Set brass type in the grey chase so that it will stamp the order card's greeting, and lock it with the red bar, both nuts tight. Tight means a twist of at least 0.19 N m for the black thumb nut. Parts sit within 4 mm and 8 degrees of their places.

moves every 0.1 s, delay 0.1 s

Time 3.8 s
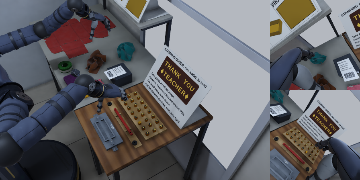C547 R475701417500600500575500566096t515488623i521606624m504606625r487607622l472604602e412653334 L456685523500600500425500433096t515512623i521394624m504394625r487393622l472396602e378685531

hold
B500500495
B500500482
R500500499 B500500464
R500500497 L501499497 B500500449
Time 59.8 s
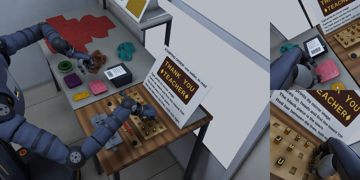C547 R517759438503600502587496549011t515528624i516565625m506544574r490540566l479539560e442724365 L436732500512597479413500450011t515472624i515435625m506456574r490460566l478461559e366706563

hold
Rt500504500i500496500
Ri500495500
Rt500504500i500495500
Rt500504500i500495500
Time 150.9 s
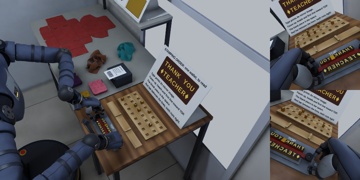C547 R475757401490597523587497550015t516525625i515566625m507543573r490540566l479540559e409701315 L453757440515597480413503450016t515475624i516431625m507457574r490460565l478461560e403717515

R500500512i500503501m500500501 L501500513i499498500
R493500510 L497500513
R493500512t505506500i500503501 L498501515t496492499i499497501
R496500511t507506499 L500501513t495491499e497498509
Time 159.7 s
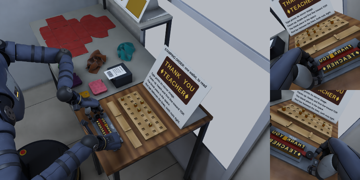C547 R474757401490597522587497550015t515525624i515566625m507543574r490540566l479539560e408700315 L452757439515597480413503450017t515475624i515430626m507457574r490460566l478461560e403718514

R509500515i500502500 L508501514i500501500
R496500510i500503500 L499500513i500498501e497497512
R492500511t503505500i500504501 L497500515t498493499i500497501e496497513
R494501512t506506500 L499501515t496492499e496499511
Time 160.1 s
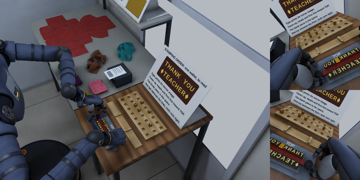C547 R478757405490597522587498550019t511521624i515566625m507543574r490540566l479539560e412711319 L455757443514597480413503450021t518481625i515433625m507457574r490460566l478461560e402717518

Ri500501500 Lt495490498
R494501502t508511499 L495501502t497488498i500499500
R485501492t507513499 L481500490t499489498
R482500486t504512498 L478500484t500492499
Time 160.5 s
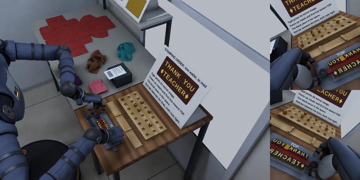C547 R475757408490597522587498550018t516523625i515568625m507543574r490540566l479539560e412712320 L453757446515597480414503450015t513474624i515432625m507457574r490460566l478461560e401717521

R491499486t500503499 L491499486t501501500
R500500488t497497500 L503500489t501504501
R503501486t497495501 L507500488t501505501i500504500e505496490
R502501486t498496501i500492499 L505500487i501505500
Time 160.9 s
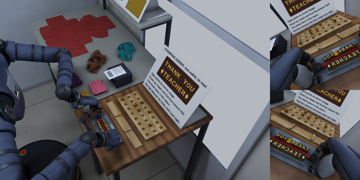C547 R472757404490597523587497550015t517529623i515575626m507543574r490540566l479539560e409702315 L449757442515597480414503449015t514472624i514427626m507457574r490460566l478461560e401719517

Ri500491499 Li501507499
R505500501i500491499 L504499500i502508499
R520499513 L516500509i501510498
R523500518i500498500 L519500514i501509498
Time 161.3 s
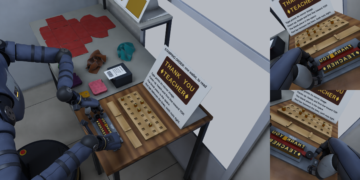C547 R474757401490597523587497550015t516525624i515566625m507543574r490540566l479539560e408700315 L452757440515597480413503450016t514475624i515430626m507457574r490460566l478461560e403718514

R509501515i500502500 L508500514i500501500
R496500510i500503500 L499500514t500497500i499497501
R492499511i500503500 L497500515t498493499
R494500512t506505499 L499500514t497492498
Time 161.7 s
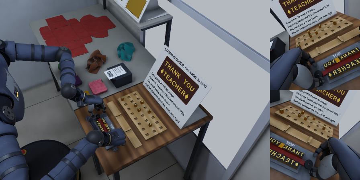C547 R478757406490597522587498550019t510521625i515567625m507543574r490540566l479539560e412712320 L455757444514597480413503450022t518482625i515433625m507457574r490460566l478461560e402717518

R497501510t507507499 L501501510t496489498i500499500
R500501505t508510499 Lt498489498
Rt507513499 Lt499489499
R502500500t505514498 Lt501491499
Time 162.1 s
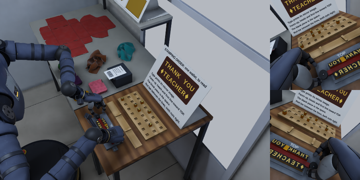C547 R476757409490597522587498550024t515517625i515568625m507543574r490540566l479539560e413714321 L455757447514597480413503450019t513478624i515432625m507457574r490460566l478461560e400718521

Rt502515498 Lt502492499
R502499500 Lt503494499
Rt498514497 Lt504495499
R502499498t497513497 L501500499
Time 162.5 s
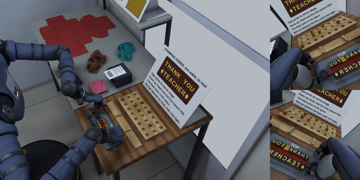C547 R476757409490597522587498550018t520523625i515568625m507543574r490540566l479539560e413714321 L455757447514597480413503450014t512473624i515432625m507457574r490460566l478461560e400718521

Rt496513497 Lt505496499
R501499497t495512497 L498500497t505497500
R492499489t494511497 L486500490t505498500e502499496
R485499483t493511497 L477500484t505499500
